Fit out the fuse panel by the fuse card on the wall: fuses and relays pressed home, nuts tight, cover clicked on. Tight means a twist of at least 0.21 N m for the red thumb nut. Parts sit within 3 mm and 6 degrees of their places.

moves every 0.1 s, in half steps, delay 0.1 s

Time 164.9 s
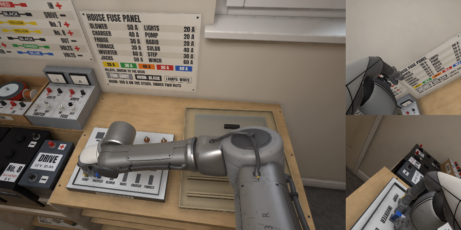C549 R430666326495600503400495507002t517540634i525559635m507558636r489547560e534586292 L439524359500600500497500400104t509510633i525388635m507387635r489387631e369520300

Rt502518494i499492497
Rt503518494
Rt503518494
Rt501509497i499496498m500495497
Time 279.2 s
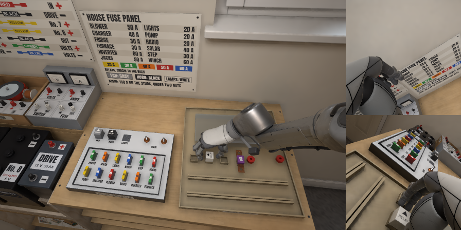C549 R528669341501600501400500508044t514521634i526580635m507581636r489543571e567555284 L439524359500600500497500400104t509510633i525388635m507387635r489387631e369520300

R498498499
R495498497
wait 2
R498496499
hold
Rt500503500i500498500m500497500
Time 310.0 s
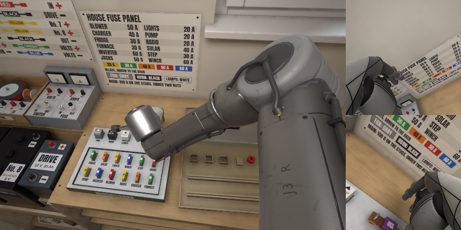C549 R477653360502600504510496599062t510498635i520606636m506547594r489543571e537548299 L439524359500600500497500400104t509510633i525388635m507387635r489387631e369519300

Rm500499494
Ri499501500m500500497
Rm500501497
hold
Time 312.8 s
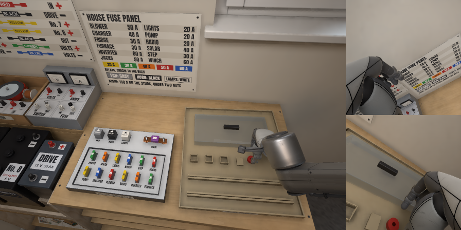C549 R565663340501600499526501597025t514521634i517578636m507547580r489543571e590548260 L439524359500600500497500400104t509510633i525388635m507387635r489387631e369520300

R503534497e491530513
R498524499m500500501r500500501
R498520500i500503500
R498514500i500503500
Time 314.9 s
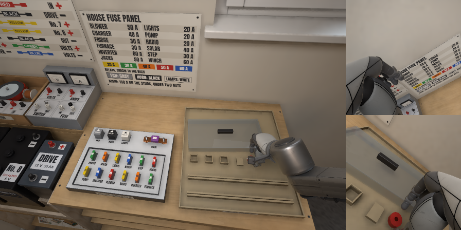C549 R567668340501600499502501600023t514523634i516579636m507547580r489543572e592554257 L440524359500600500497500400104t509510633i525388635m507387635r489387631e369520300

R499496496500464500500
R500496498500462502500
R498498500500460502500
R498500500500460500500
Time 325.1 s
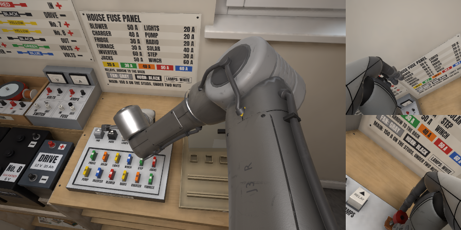C549 R469658362502600500513499599011t515531634i517569635m507548568r489547560e526549302 L439524359500600500497500400104t509510633i525388635m507387635r489387631e369520300

R499504496505500495500t498511497
R500502498t498511497
R500502498t498511497
R500504498t498511497
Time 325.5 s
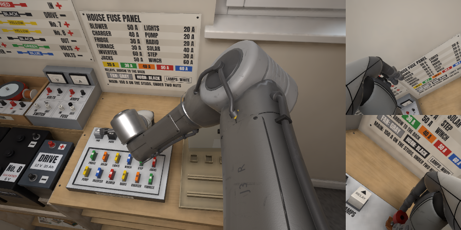C549 R469659362505600503513496599011t515531634i517569635m507548568r489547560e525551302 L439524359500600500497500400104t509510633i525388635m507387635r489387631e369520300

Rt498511497
R499502496t498511497
R501502498t498511497
R501504498t498511497
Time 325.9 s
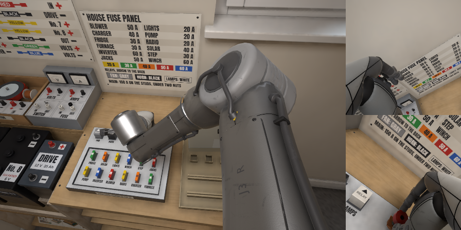C549 R469660362505600503513497599011t515531634i517569635m507548568r489547560e524552302 L439524359500600500497500400104t509510633i525388635m507387635r489387631e369520300

R500502498t498511497
R499502496t498511497
R500502498t498511497
R500502498t498511497
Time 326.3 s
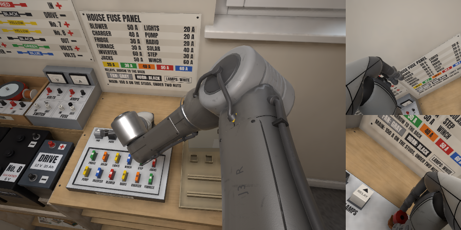C549 R469661362505600503513496599011t515531634i517569635m507548568r489547560e524553302 L439524359500600500497500400104t509510633i525388635m507387635r489387631e369520300

R500502498t498511497
R501502498t498511497
R501504498t498511497
R501504496t498511497
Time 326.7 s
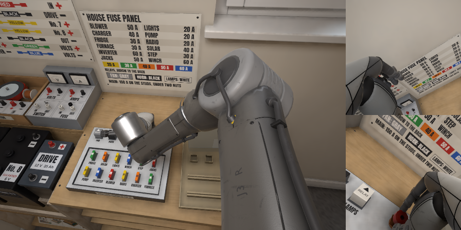C549 R469662362505600503513496599011t515531634i517569635m507548568r489547560e524553302 L439524359500600500497500400104t509510633i525388635m507387635r489387631e369520300

Rt498511497
R499502496t498511497
R500502498t498511497
Rt498511497
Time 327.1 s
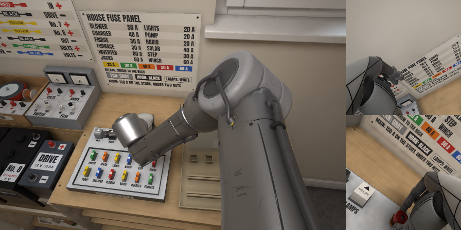C549 R469663362505600503513496599011t516532634i517569635m507548568r489547560e524554302 L439524359500600500497500400104t509510633i525388635m507387635r489387631e369520300

Rt498511497
R499498496t497510497
Rt497510497
Rt497510497
Rt497510497
Rt497510497
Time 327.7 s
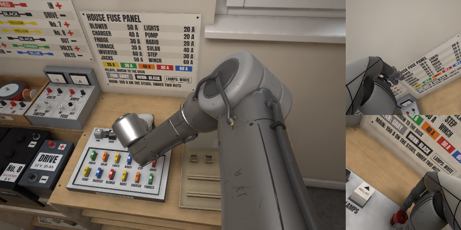C549 R469663362505600503513496599011t516532633i517570635m507548568r489547560e524554302 L439524359500600500497500400104t509510633i525388635m507387635r489387631e369520300

Rt497510497
R501498498499500502500t497510497
R501500498497500505500t497510497
R501500498497500505500t497510497
R501502498497500503500t497510497
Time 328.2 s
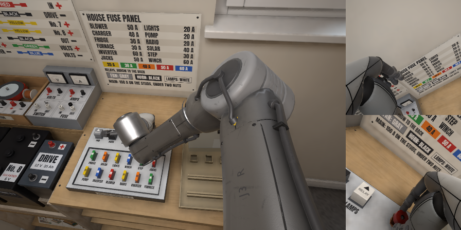C549 R469663362503600502513498599011t516532633i517570635m507548568r489547560e525554302 L439524359500600500497500400104t509510633i525388635m507387635r489387631e369520300

R501502498497502503500t497510497
R501500498497502505500t497510497
Rt497510497
Rt497510497
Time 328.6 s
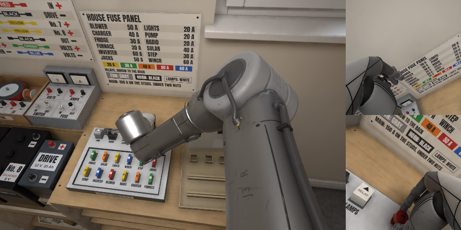C549 R469663362500600500514500599011t516532633i517569635m507548568r489547560e526555302 L439524359500600500497500400104t509510633i525388635m507387635r489387631e369520300

Rt497510497
Rt497510497
Rt497510497
Rt497510497
Rt500509498i501489497
Rt500509498i501490497
Rt500508498i501491497
Rt500508499
Rt500507499i501491498
Rt500507499
Rt500507498i501492498
Rt500507498
Rt500506498
Rt500506498
Rt500506499
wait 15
R501500498500504500500
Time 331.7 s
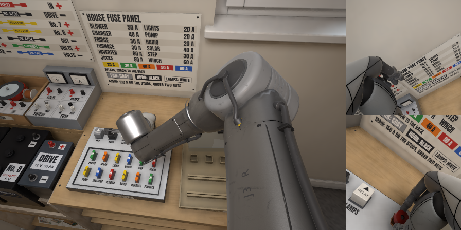C549 R469663362500600499514501599011t515532634i516570635m507548568r489547560e526555301 L439524359500600500497500400104t509510633i525388635m507387635r489387631e369520300

R501500498500514500500
R501500498500526498500
R501500496500532498500
R499500496500532500500
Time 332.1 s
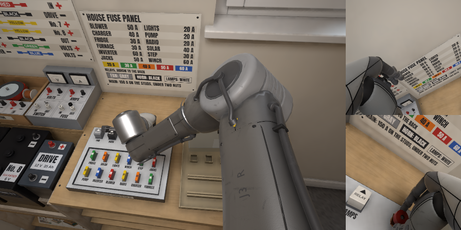C549 R469663362500600499526501597011t515531634i516570635m507548568r489547560e525555302 L439524359500600500497500400104t509510633i525388635m507387635r489387631e369520300

R501500498500532500500
R501500496500532498500
R501500496500532498500
R501500496500532498500
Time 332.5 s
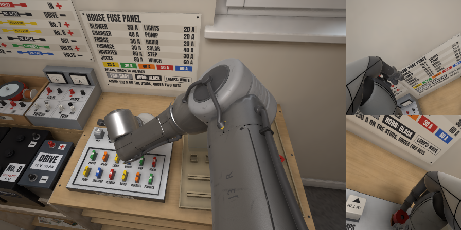C549 R469663362500600499547501588011t515532634i516570635m507548568r489547560e520558302 L439524359500600500497500400104t509510633i525388635m507387635r489387631e369520300

R501500496500532500500
R501500496500532500500
R501500496500532498500
R501500496500532498500
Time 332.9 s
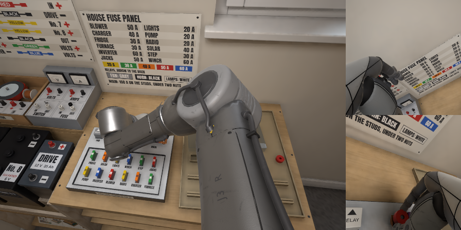C549 R469663362499600499566501575011t515532634i516570635m507548568r489547560e516560302 L439524359500600500497500400104t509510633i525388635m507387635r489387631e369520300

R501500496500532498500
R501500496500532500500
R501500496500532500500
R501500496500532498500
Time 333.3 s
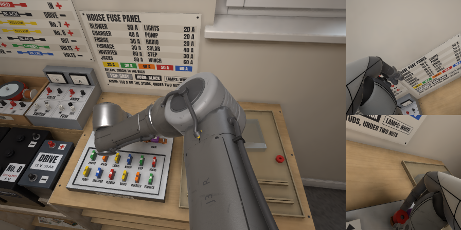C549 R469663362499600499582502558011t515532634i516570635m507548568r489547560e511563302 L439524359500600500497500400104t509510633i525388635m507387635r489387631e369520300

R501500496500534498500
R501500496500530500500
hold
R502502491500506500500
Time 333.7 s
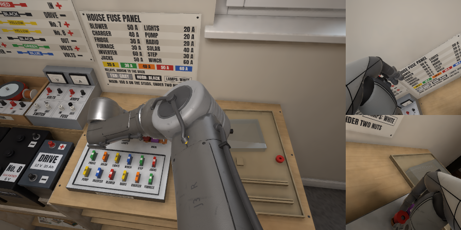C549 R469663363499600499592501539011t515532634i517569635m507548568r489547560e506567301 L439524359500600500497500400104t509510633i525388635m507387635r489387631e369520300

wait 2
R501498498500500500500t501504499i500495499
Rt500501500i500499500
Rt500499500i500501500
hold
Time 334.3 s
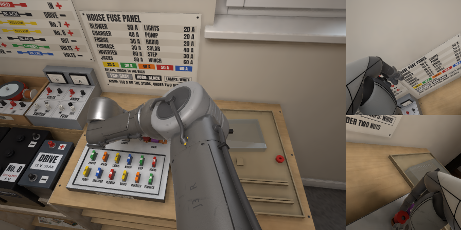C549 R469663363499600500592501539011t515532634i517570635m507548568r489547560e505567301 L439524359500600500497500400104t509510633i525388635m507387635r489387631e369520300

R503498495t500499500i500501500
Rt500499500i500502500
Rt500496500i500504500
Ri499505500
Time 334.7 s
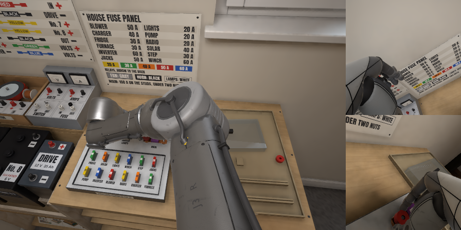C549 R469663363499600500592501539013t515530634i518571635m507548568r489547560e505567301 L439524359500600500497500400104t509510633i525388635m507387635r489387631e369520300

Ri499505500
Ri499505501
Ri499505501
Ri499505501
Ri499506501
hold
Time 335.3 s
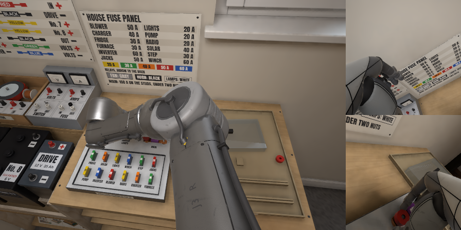C549 R469663363499600500592501539018t515527634i518573635m507548568r489547560e505567301 L439524359500600500497500400104t509510633i525388635m507387635r489387631e369520300

hold
Ri499507501
hold
Ri498507501
hold
R506498499
hold
Ri499507500
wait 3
R507496496
Ri498506501
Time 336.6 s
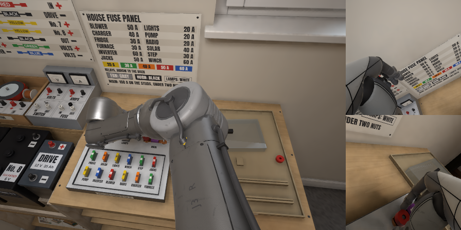C549 R468663363499600499592501539018t515527634i518575634m507548568r489547560e505567301 L439524359500600500497500400104t509510633i525388635m507387635r489387631e369520300

hold
hold
hold
R507500496500494500500i499505501
R507500496500470500500
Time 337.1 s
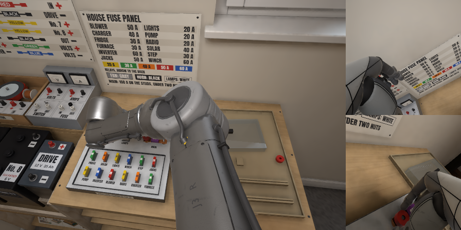C549 R469663363499600500592501539019t515527634i517575635m507548568r489547560e505567301 L439524359500600500497500400104t509510633i525388635m507387635r489387631e369520300

R509498496500448500500i499504501
R501496498500512500500i500498500m500500501
Rt500499500i500496500m500499506r500498505
R495498497500520500500m500498507
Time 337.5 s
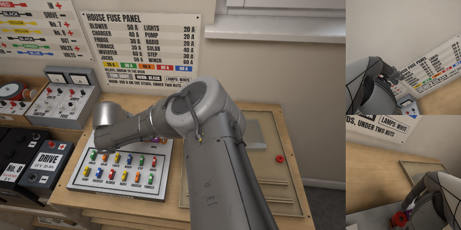C549 R470663363499600500587501550022t515526634i516580636m507548568r489547560e509566301 L440524359500600500497500400104t509510633i525388635m507387635r489387631e369520300

Ri500496499m500499506r500499505
Ri500496499m500500503r500499503
Rt499497500i500499499m500500502r500499503
R501498498500504500500t499494500i500505500m500500503r500499504e485502500
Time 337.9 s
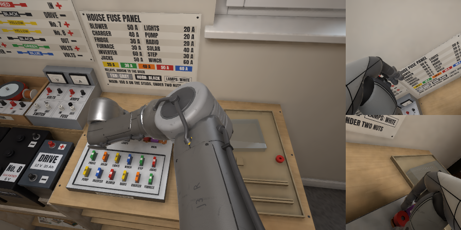C549 R469663363499600499591501542019t515526634i516576635m507547575r489545566e507568301 L439524359500600500497500400104t509510633i525388635m507387635r489387631e369520300

R500498498500508500500t499491500i500510500m499500504r500499504
R499498496500508500500t499492500i500512500
R499498496500508500500i500506500m500500502
R501498498500508500500r500500501
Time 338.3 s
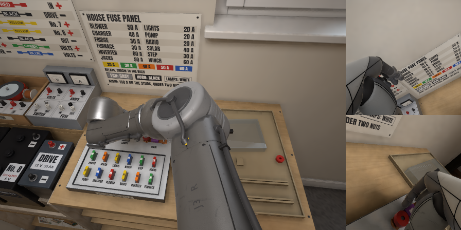C549 R469663363499600499592501538032t513518634i517585635m506547579r489544570e505567301 L439524359500600500497500400104t509510633i525388635m507387635r489387631e369520300

R501496498500508500500i500499500m500500501
R503498497500508500500
R501498498500510500500
R501498498500508500500
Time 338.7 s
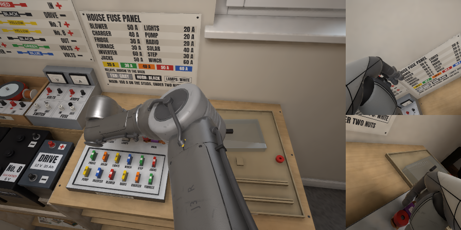C549 R469663363499600499594501533035t513516634i517587635m507547580r489544571e504568301 L439524359500600500497500400104t509510633i525388635m507387635r489387631e369520300

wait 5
Ri499499500
hold
Ri499499501
hold
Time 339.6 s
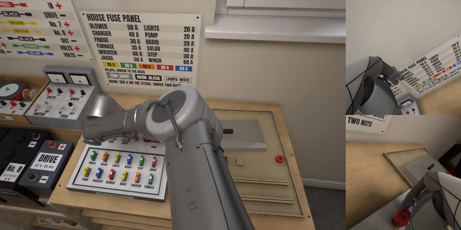C549 R469663363499600499595501530035t513516634i516586636m506547580r489544571e503569301 L439524359500600500497500400104t509510633i525388635m507387635r489387631e369520300

hold
hold
hold
Ri500499499
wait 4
R501498498500488500500
R503498497500466500500
